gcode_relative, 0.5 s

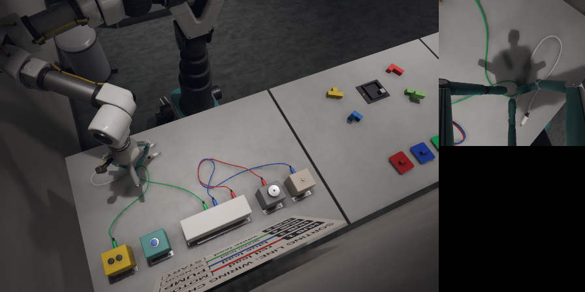R 421 -405 22, 2 0 -100, -100 6 -2, 21, tips 0 -17 168, 15 8 167, -14 9 168. Base. Camera 815 -343 910, -36 23 -90, 45 89 5

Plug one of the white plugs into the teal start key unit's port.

G91 G1 X-17.3 Y13.8 Z-13.4 A0.2 B0.7 C7.5 S20.6
